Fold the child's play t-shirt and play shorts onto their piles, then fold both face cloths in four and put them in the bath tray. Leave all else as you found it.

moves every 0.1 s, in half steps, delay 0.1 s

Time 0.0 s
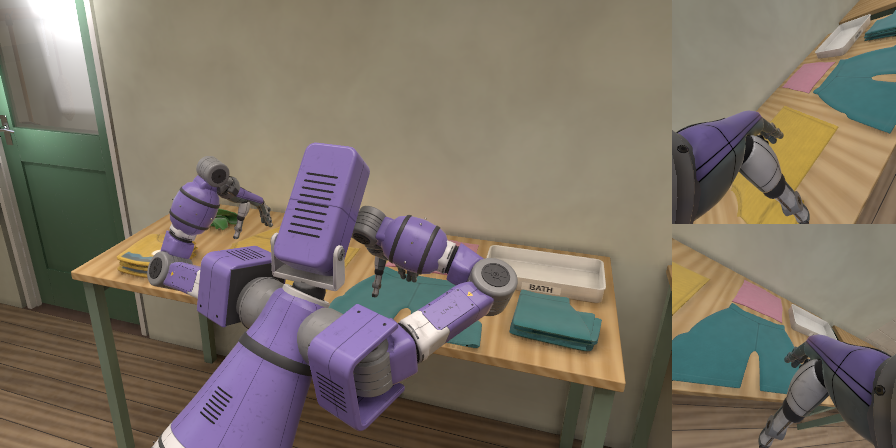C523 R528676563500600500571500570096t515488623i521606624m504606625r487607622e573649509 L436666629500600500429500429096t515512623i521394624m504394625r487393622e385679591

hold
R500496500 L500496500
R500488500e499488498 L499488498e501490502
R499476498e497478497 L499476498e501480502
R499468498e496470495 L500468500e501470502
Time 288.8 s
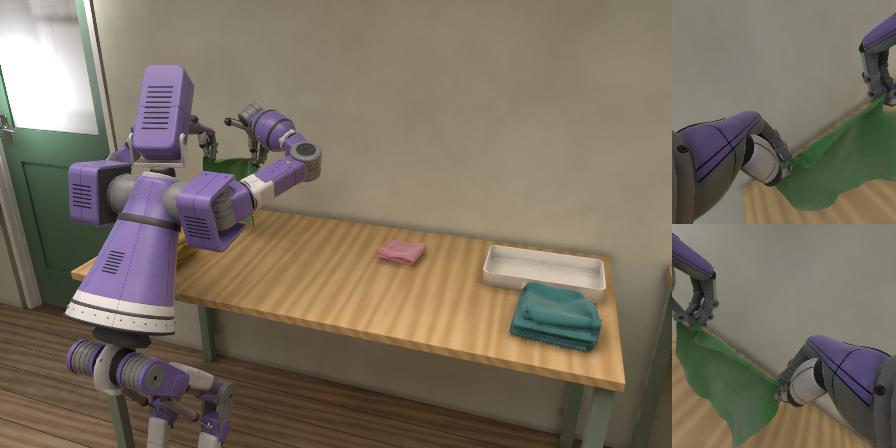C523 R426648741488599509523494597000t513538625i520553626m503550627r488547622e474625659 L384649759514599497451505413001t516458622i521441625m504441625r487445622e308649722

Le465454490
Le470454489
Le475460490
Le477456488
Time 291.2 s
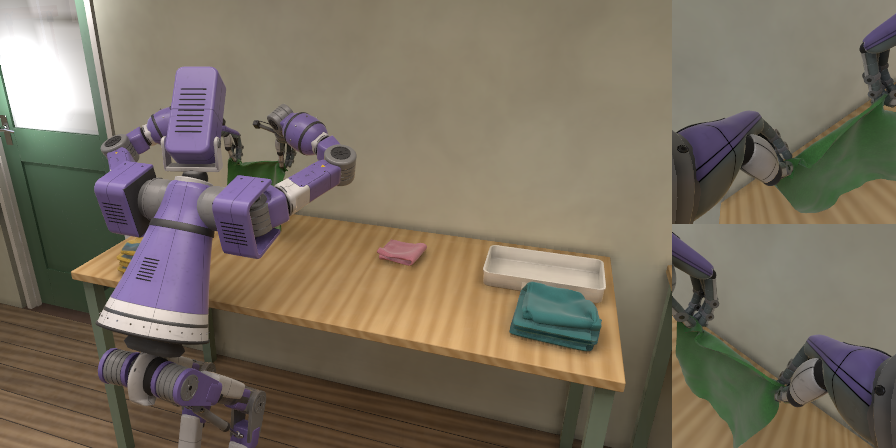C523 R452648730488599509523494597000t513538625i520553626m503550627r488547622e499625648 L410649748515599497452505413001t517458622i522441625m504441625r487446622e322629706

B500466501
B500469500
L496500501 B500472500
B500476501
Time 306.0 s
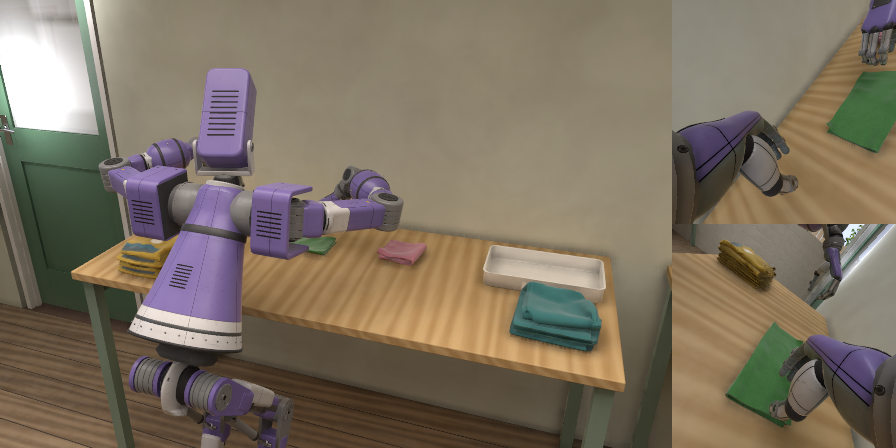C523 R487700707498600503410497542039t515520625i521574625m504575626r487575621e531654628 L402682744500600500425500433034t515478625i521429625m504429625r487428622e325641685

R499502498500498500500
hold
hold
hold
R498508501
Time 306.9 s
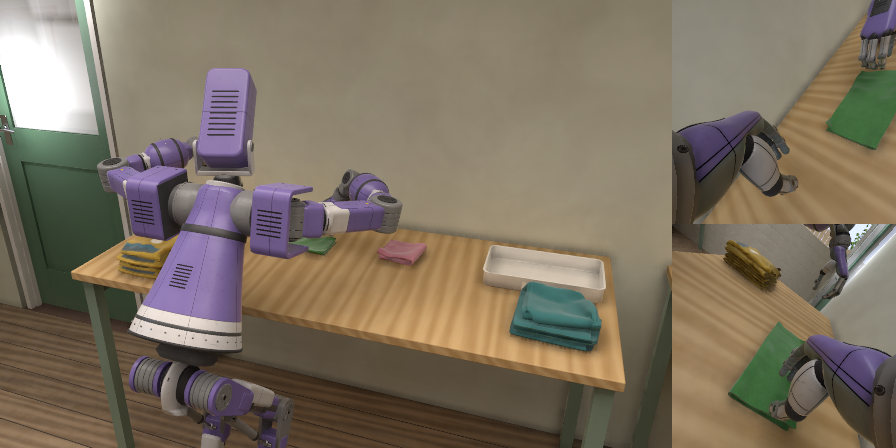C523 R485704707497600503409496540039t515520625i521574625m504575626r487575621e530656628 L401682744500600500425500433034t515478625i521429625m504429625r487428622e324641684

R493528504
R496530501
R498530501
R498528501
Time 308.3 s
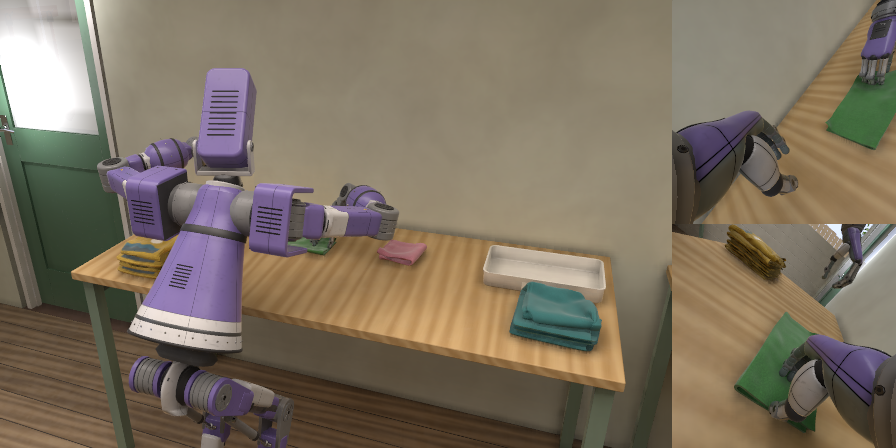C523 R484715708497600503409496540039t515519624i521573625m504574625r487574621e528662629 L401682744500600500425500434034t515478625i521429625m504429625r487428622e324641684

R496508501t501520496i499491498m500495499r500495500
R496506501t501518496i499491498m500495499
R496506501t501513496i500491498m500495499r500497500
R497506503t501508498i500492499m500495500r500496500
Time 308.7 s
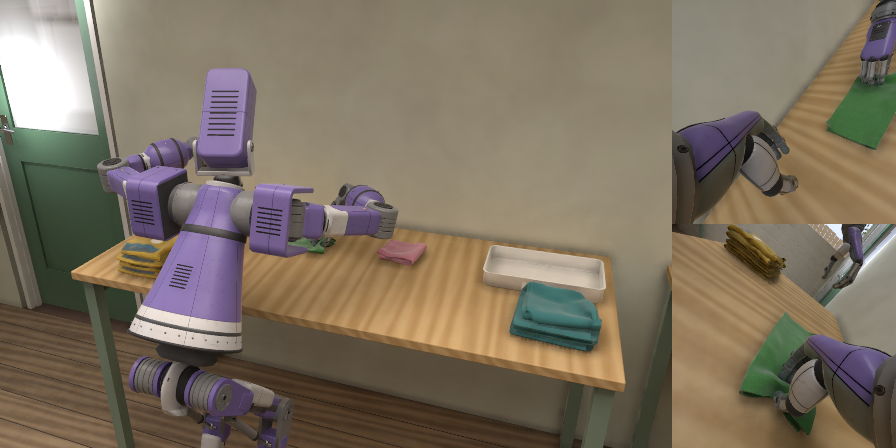C523 R482716709497600503409496540016t516536621i520566624m504569624r487568621e527662630 L401682744500600500425500433034t515478625i521429625m504429625r487428622e324641684

R497504503
R497504500t500506499i500494499m500496500r500497500
R496506501t500508498i500493498m500495499r500497500
R496506501t500509497i500493498r500496500
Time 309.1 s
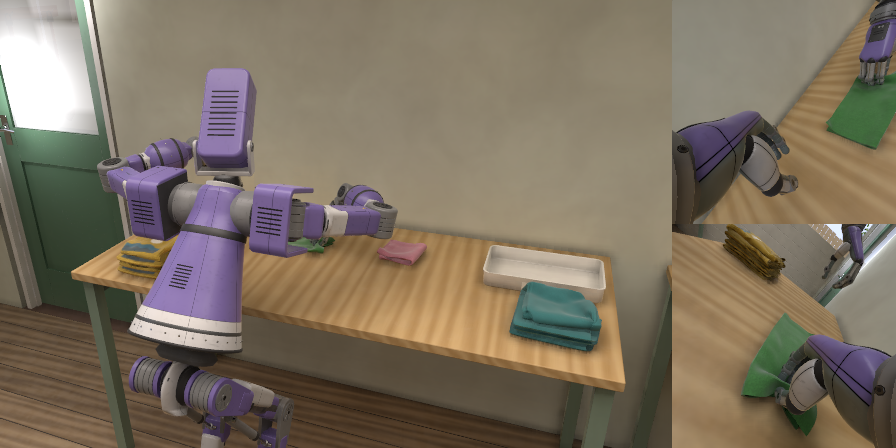C523 R481716709497600503409496540009t516539621i521562624m504565624r487564621e527662631 L401682744500600500425500434034t515478625i521429625m504429625r487428622e324641684

R496504501m500496499
R496504501i500493498m500496499
R496504501
R497504503t500510497r500499500
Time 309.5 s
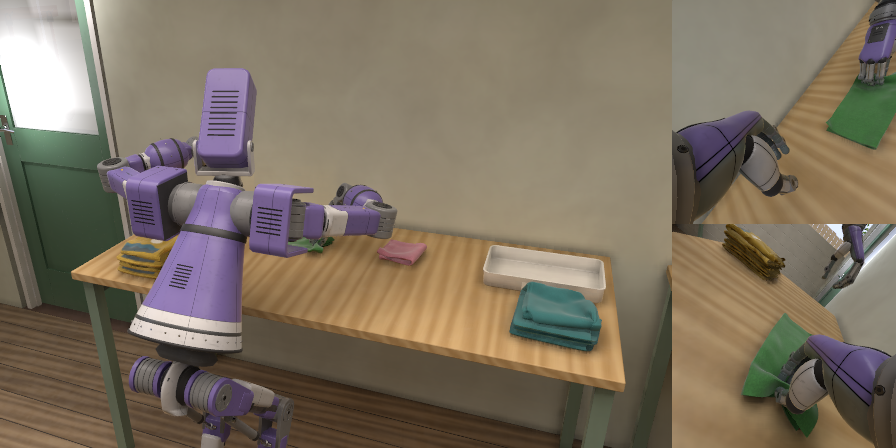C523 R481716709497600503409496540007t516539621i521561624m504563624r487561621e526662631 L401682744500600500425500434034t515478625i521429625m504429625r487428622e324641684

Rm500496499
Rr500499500
Rt501511496i499492498r500499500
hold
Rm500496499r500499500
Rm501495499r500499500
hold
Rr500499500
Rt501512496i500492498r500499500
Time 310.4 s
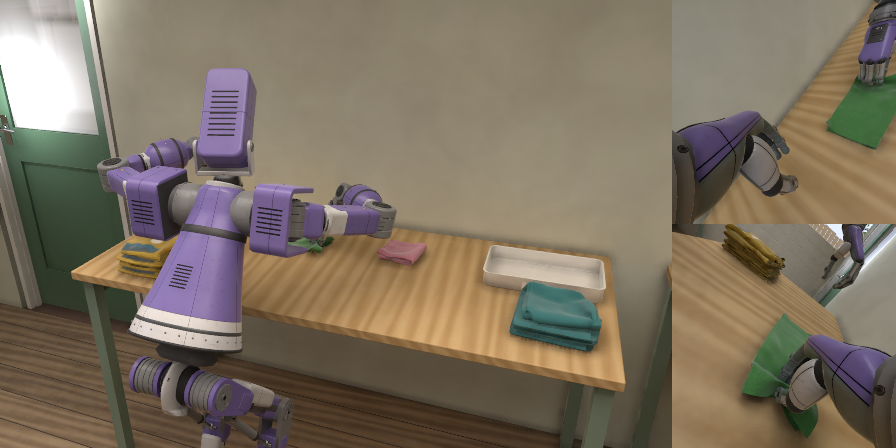C523 R480716710497600503409496540006t517539622i521560625m504561625r487558621e526662632 L401682744500600500425500434034t515478625i521429625m504429625r487428622e324641684

hold
Rr500499500
Rt500513495i500491497m500495498
R500498500500500500500m500494498r500499500
R496488501500500503500r500499500
R494478502
R494472502r500499500
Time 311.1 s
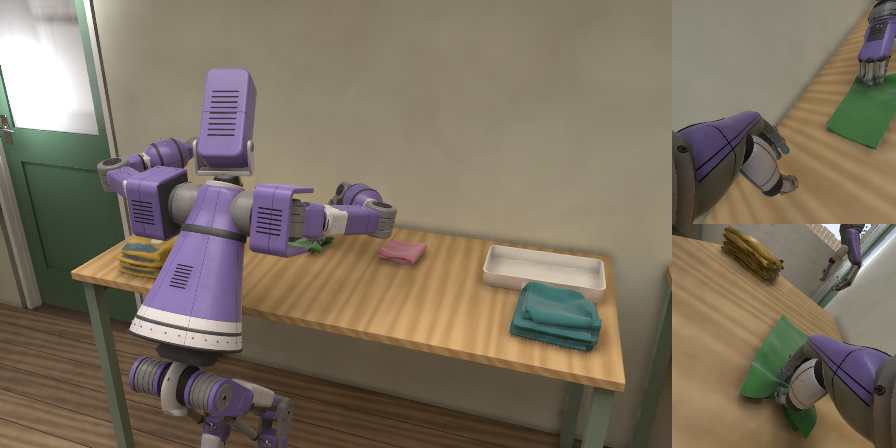C523 R480714710496600503409495540006t517539622i521560625m504561625r487557622e526662632 L401682744500600500425500434034t515478625i521429625m504429625r487428622e324641684

R493470504
R493470504
R493472504
R494478502
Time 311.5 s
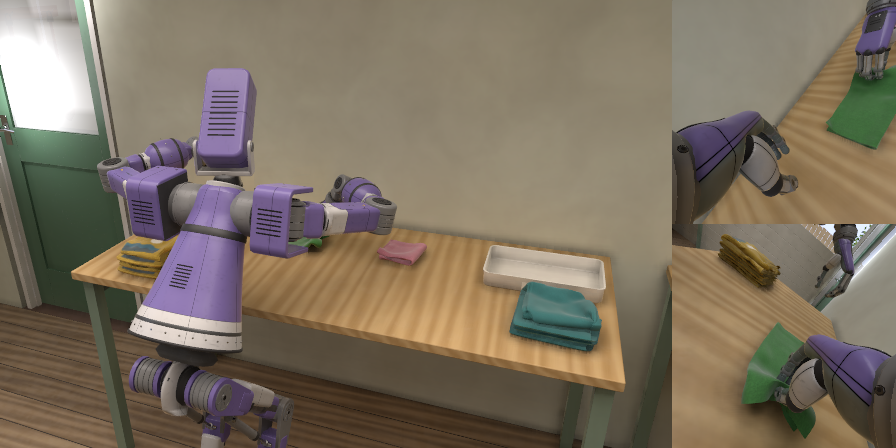C523 R478707711496600503409495540006t517539622i521560625m504561625r487557622e526659633 L401682744500600500425500434034t515478625i521429625m504429625r487428622e324641684

R497488500
hold
Ri499491497
hold
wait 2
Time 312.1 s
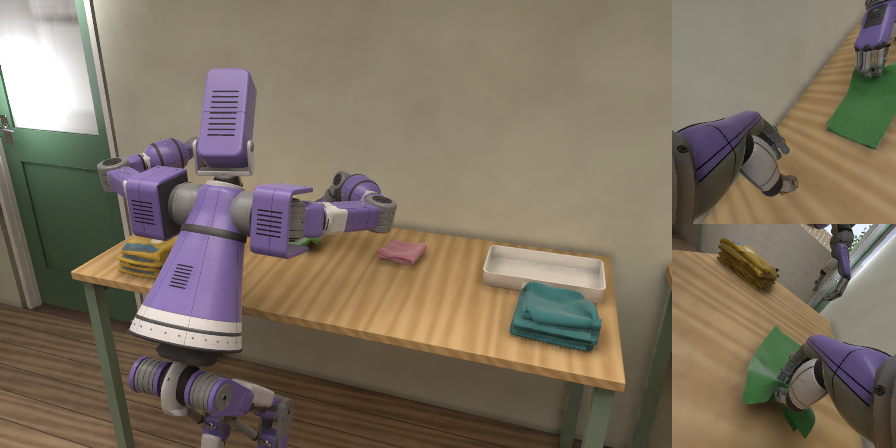C523 R478705711496600503409495540006t516539622i521560625m504561625r487557622e526658633 L401682744500600500425500434034t515478625i521429625m504429625r487428622e324641684

R498502501
hold
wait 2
R497492503
R494484502
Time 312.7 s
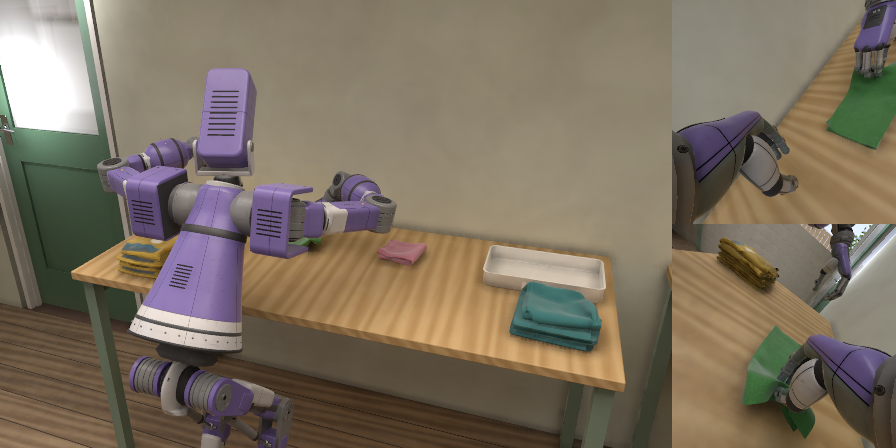C523 R477705711496600503409495540006t516539622i521559625m504561625r487557622e526658633 L401682744500600500425500434034t515478625i521429625m504429625r487428622e324641684

R490478503500500497500e498480510
R488478505499500496500
R484478506499500496500
R481482509499500496500
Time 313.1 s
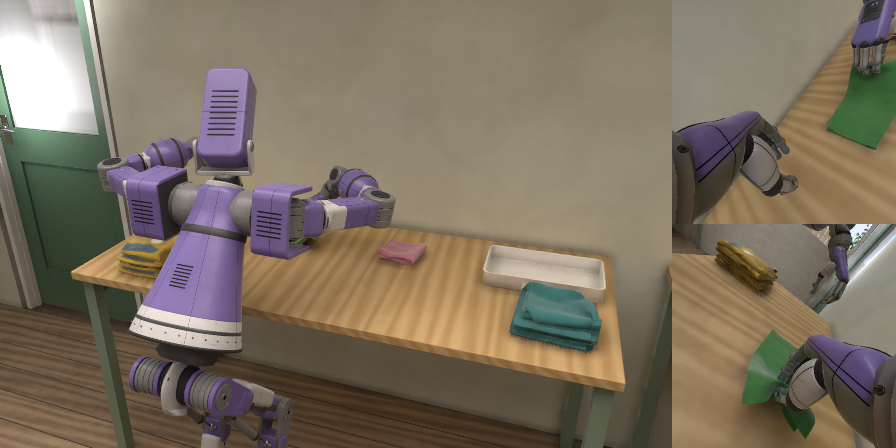C523 R475701712498600503409497541006t516539622i521559625m504561625r487557622e526655635 L401682744500600500425500433034t515478625i521429625m504429625r487428622e324641684

R478484508498500494500
R477486510498500494500
R474488512496498493500
R471490515496500493500
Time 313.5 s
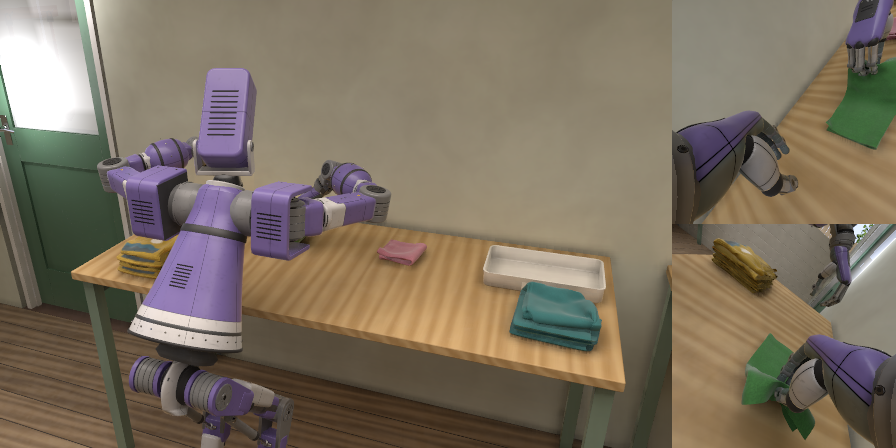C523 R470697714502600501409502540006t516539622i521559625m504561625r487556622e523652639 L401682744500600500425500434034t515478625i521429625m504429625r487428622e324641684

R465490517497500490500
R462492517497500490500
R462496517497500490500t501514495
R463498516495500488500e462480535
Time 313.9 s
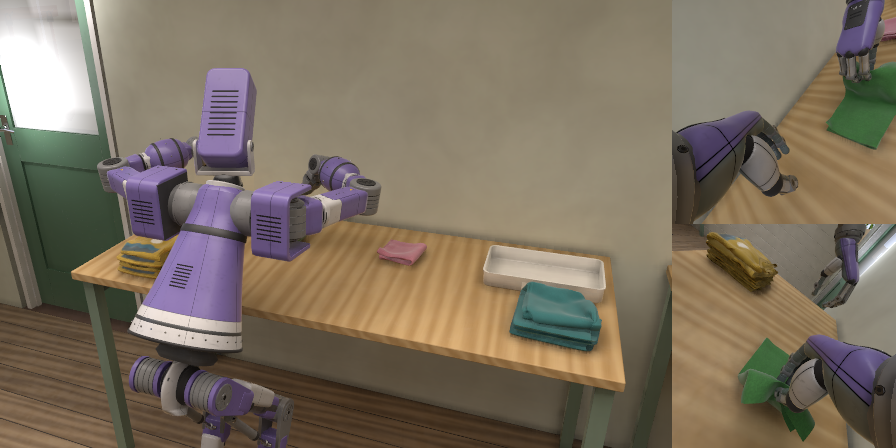C523 R463695717509600498409509540006t516539622i521559625m504561625r487556622e517649646 L401682744500600500425500433034t515478625i521429625m504429625r487428622e324641684

R463504516495500488500e459482535
R462508517497500490500i500491497m500494498r500499500e460490530
R463510516497500490500e458494528
R465512514497500490500e455494531
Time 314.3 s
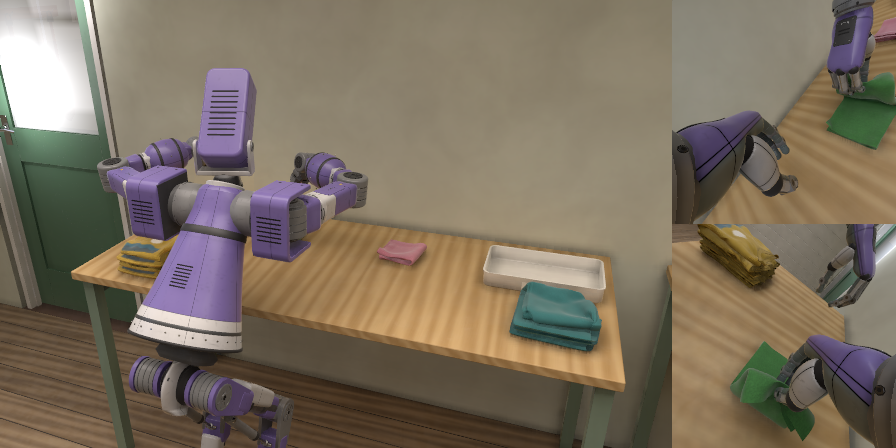C523 R455697721518598495410518539006t517539623i521559625m504560625r487556622e508646653 L401682744500600500425500433034t515478625i521429625m504429625r487428622e324641684

R466514513495500491500
R469516510495500491500i499491497
R474518509498500491500
R475520508499500493500
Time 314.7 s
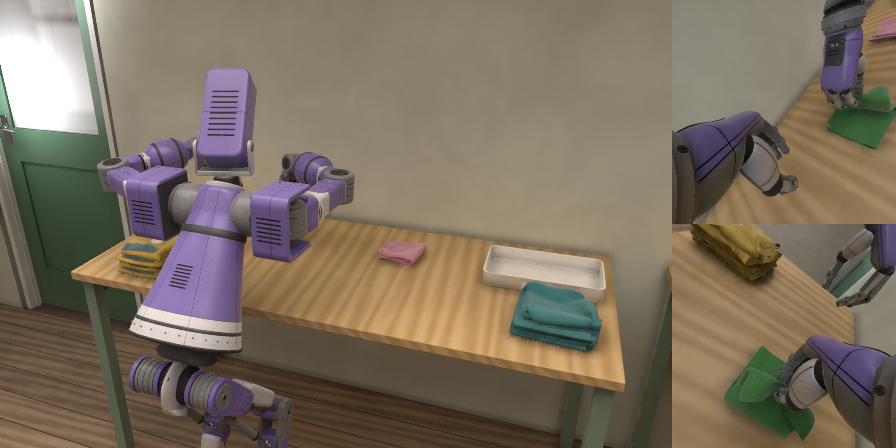C523 R448700723525597491412526539006t517539623i521559624m504560625r487556622e498645658 L401682744500600500425500433034t515478625i521429625m504429625r487428622e324641684

R477522507498500494500t501515494
R480522507498500494500i500491497r500499500
R485522507498500494500
R487520506499500496500
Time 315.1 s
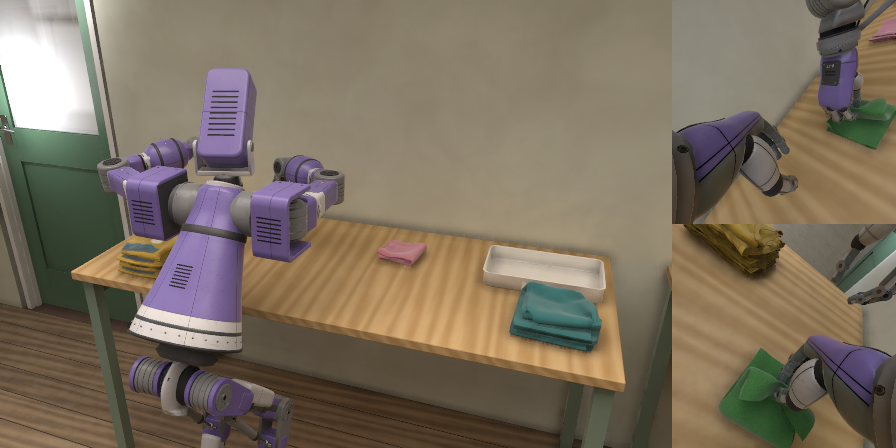C523 R444705725529595489413531538006t517538623i521558624m504560625r487555622e491647661 L401682744500600500425500433034t515478625i521429625m504429625r487428622e324641684

R488518505499500496500m500494498
R490514503499500496500
R494508502
hold
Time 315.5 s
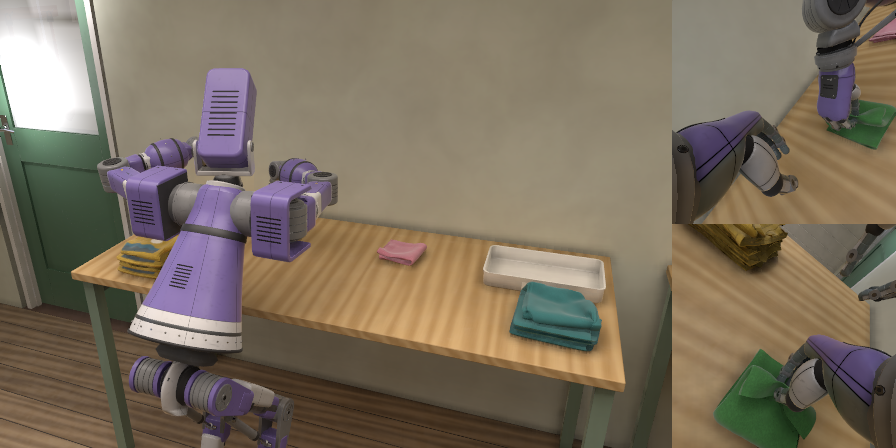C523 R441708726532594488414534538005t517538623i521558625m504559625r487555622e486648663 L401682744500600500425500434034t515478625i521429625m504429625r487428622e324641684

Rt501516494
Ri499491497
R498500501 L499500498
R496506501501500504500 L493496498
R496512501502500509500t501516494 L487492498
R498510501506500513500t500511496i500494498m501496499r500502500 L486490496
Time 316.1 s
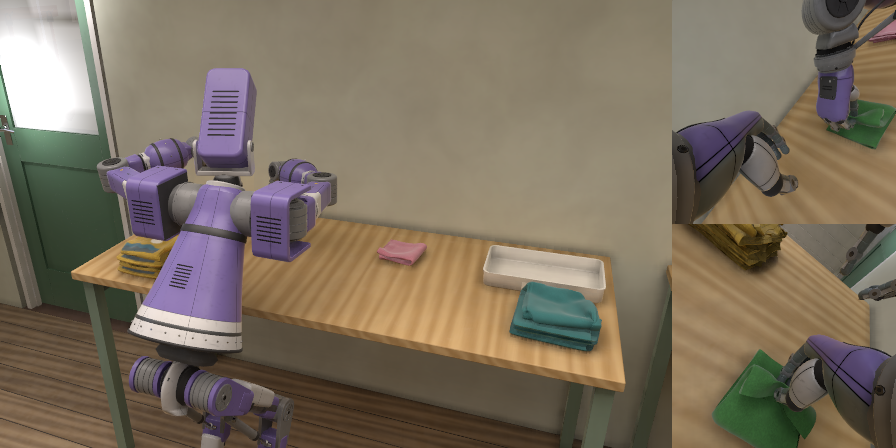C523 R441709726531594488414533538005t516538623i520558625m503559625r487555622e486649663 L401682743500600500425500433034t515478625i521429625m504429625r487428622e323641683

R498508501509500519500t499501500i500499500m501500500r500505500 L483490496
R497506503510500521500t499489501i501508501m501508500r500509500 L480488496
R494504502510500521500t499493501i501503500m500502499r500506500e529516485 L479488494
R490504503510500521500t499488501i501508500m500507500r500509500 L476486494
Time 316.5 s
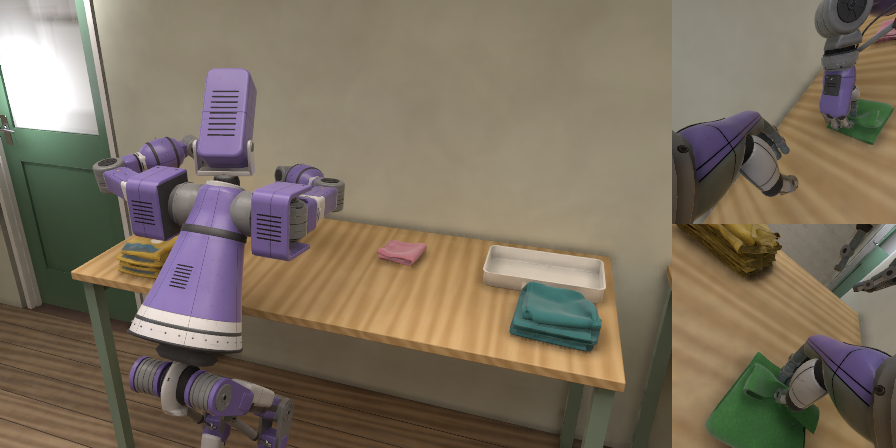C523 R440711727519598494410520539010t516536624i521561625m504562625r487559622e492653660 L397680743500600500425500433034t515478625i521429625m504429625r487428622e321641681

R485504507509500519500t499485500i500509500m500508500r500511500 L476484494
R476504512507500518500t499485499r500509500 L474484494
R469502516505500515500t500489499 L472486492
R462502517502500509500 L474484494
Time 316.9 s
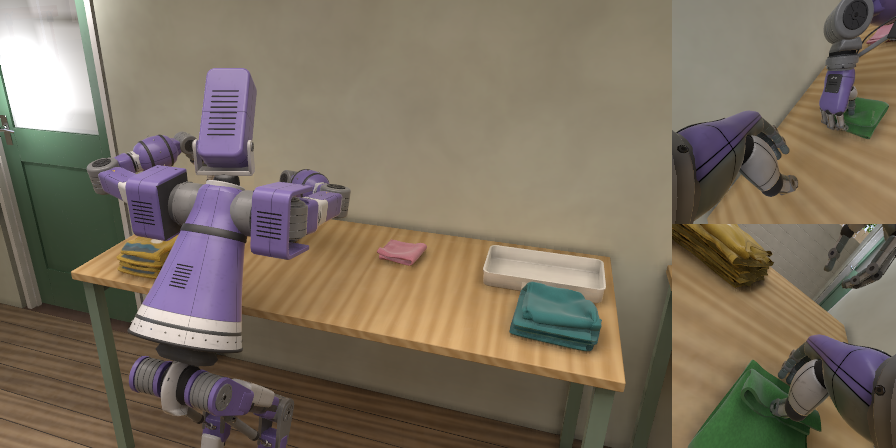C523 R436711729504600500409504540037t515519624i521571625m504571625r487571622e494657658 L392676741500600500425500434034t515478625i521429625m504429625r487428622e318640678

R459500517503500503500t500499500 L475484495
R459494517503500500500t500503500 L478484496
R462484517504500499500t500505500 L478486496
R468474515506500498500t500506501 L480488496
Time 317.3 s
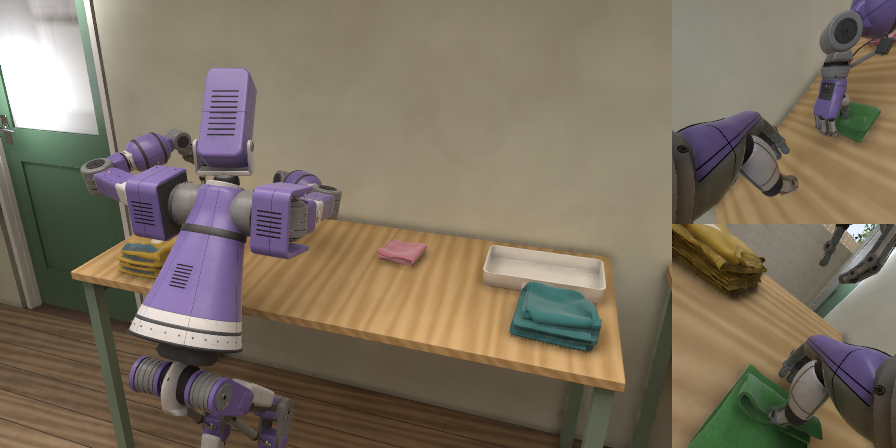C523 R427711732501600502408500540044t515513624i521572625m504572625r487573622e487658661 L386673740500600500425500433034t515478625i521429625m504429625r487428622e315639675

R474466512t500506501e481474509 L482490494
R485460507e489470509 L485490495
R493460504502500499500 L489492496
R498478501 L494496500
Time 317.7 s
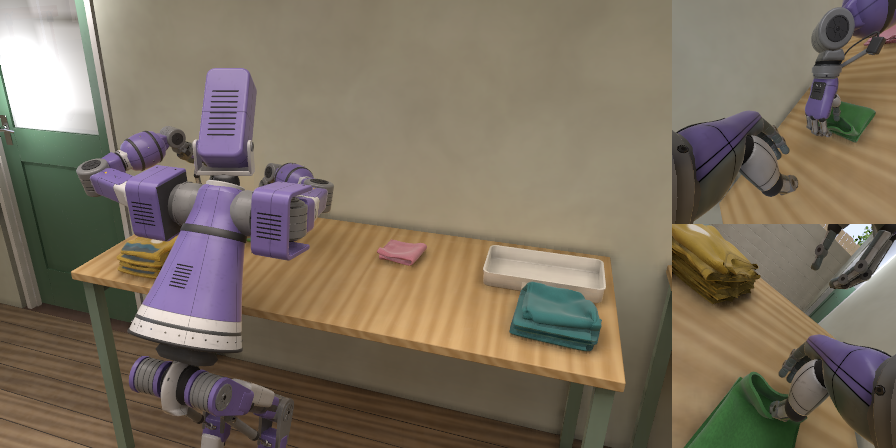C523 R421704735502600504408500540037t515520625i521572625m504572625r487573622e482653663 L382670739500600500425500434034t515478625i521429625m504429625r487428622e313639672

R501492502
hold
R500500500 L500500500
R502500499
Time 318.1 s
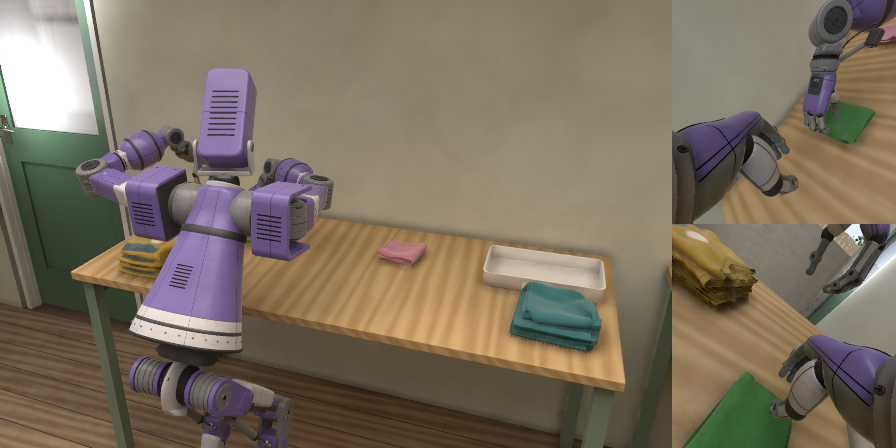C523 R421701735502600505408500540036t515521625i521572625m504572625r487573622e482651663 L381670739500600500425500434034t515478625i521429625m504429625r487428622e313639672

R507500496
R515498493500500503500t500499500m500501500r500501500
R521498490
R525498489i500501500r500501500
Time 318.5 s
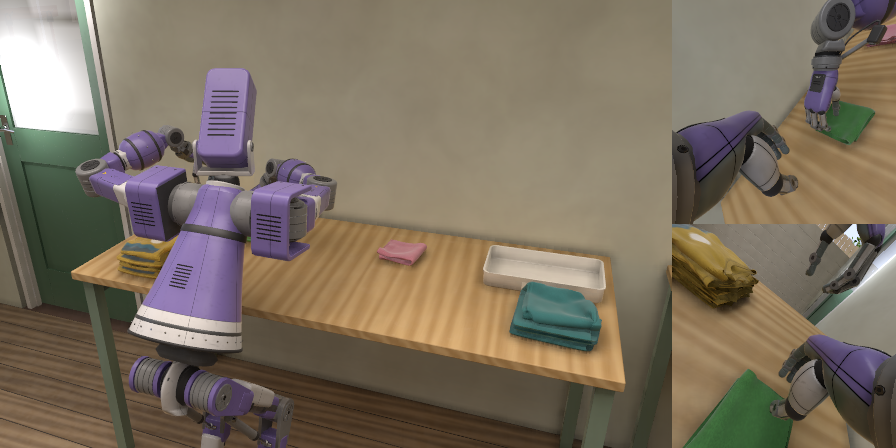C523 R423700734501600505408499540037t515521625i521572625m504573625r487573622e485652663 L381670739500600500425500434034t515478625i521429625m504429625r487428622e313639672

R526498488498502501500
R529498488500502503500t500499500i500501500m500501500r500501500
R531500487i500501500
R532500485500502503500r500501500
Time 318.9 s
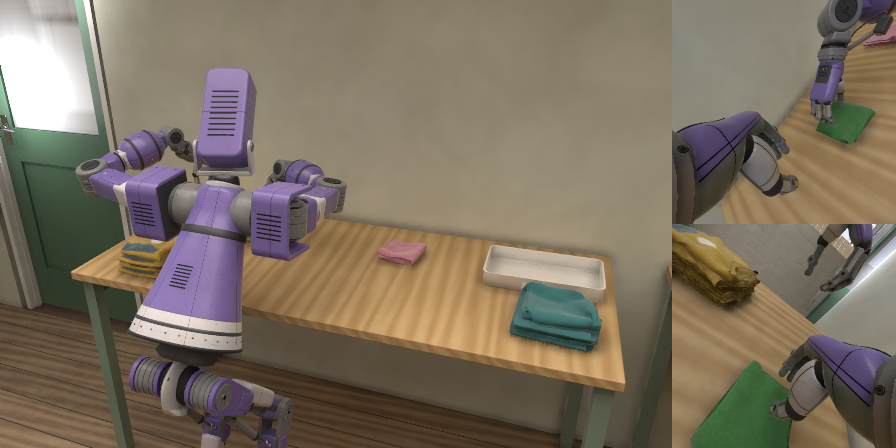C523 R430700731500600505409498541038t515520625i521573625m504574625r487574622e492653660 L381670739500600500425500434034t515478625i521429625m504429625r487428622e313639672

R535500486498502504500
R538502486t500499500i500501500m500501500r500501500e535498483
R539506484500500503500
R542512482500502506500r500501500
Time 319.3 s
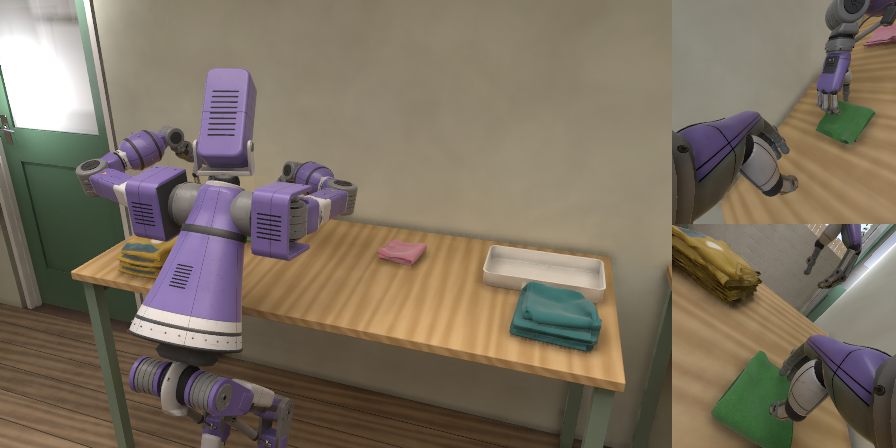C523 R438700728498600505409496542040t515519625i521574626m504575625r487575622e500653657 L381670739500600500425500434034t515478625i521429625m504429625r487428622e313639672

R541520483
R535524486500502503500
R523524490
R515526495498500501500
